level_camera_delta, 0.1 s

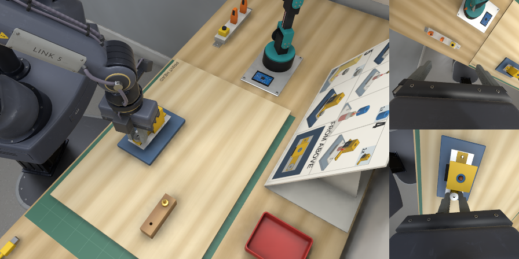R -145 634 399, 0 100 0, 96 0 -29, 20. L 59 438 786, 0 100 0, -19 0 -98, 110. Base. Camera 1459, -2 84 55, 100 2 0

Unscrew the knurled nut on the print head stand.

R500500500500444500481 L500500500500500500500
